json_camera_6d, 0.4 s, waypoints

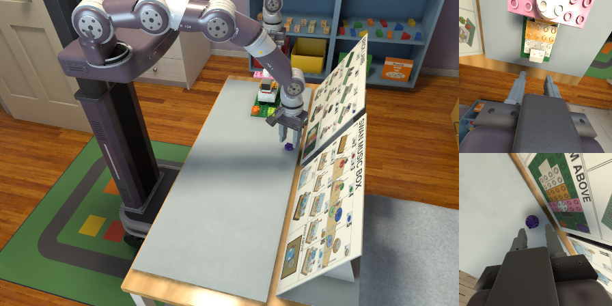R 198 -42 1189, 7 72 69, 78 40 -49, 40. L 161 -360 1391, 5 71 70, -97 -13 21, 39. Base. Camera 873, -6 -71 -70
{"right": {"position": [0.198, -0.042, 1.189], "rotation": [0.626, -0.571, 0.531, 0.777, 0.396, -0.490], "gripper": 0.040}, "left": {"position": [0.161, -0.360, 1.391], "rotation": [-0.243, 0.693, -0.679, -0.969, -0.134, 0.210], "gripper": 0.039}, "base": [0.000, 0.000, 0.000]}

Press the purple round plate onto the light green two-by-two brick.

{"right": {"position": [0.199, -0.024, 1.213], "rotation": [0.616, -0.575, 0.539, 0.785, 0.390, -0.481], "gripper": 0.046}, "left": {"position": [0.162, -0.360, 1.391], "rotation": [-0.243, 0.693, -0.679, -0.969, -0.134, 0.209], "gripper": 0.039}, "base": [0.000, 0.000, 0.000]}
